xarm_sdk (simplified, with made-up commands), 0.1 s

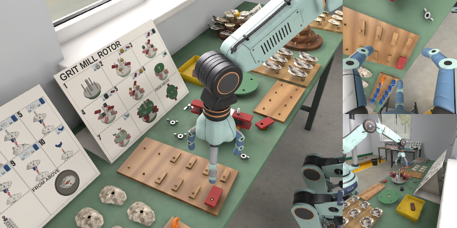R 379 437 850, 0 -1 -100, -98 21 0, 114, tips 0 -71 147, 53 31 147, -54 31 147. Base. Camera 200 930 1441, 39 -66 -65, -88 -47 -6
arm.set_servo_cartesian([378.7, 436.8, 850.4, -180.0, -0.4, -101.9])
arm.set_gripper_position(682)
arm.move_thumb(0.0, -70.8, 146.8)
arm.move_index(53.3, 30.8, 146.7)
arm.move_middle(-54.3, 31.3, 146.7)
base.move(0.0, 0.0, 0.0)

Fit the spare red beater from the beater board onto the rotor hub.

arm.set_servo_cartesian([357.7, 473.6, 826.0, -180.2, 0.0, -93.7])
arm.set_gripper_position(570)
arm.move_thumb(0.0, -61.4, 146.8)
arm.move_index(43.2, 24.8, 146.7)
arm.move_middle(-44.2, 25.2, 146.7)
base.move(-0.1, 0.2, 0.0)
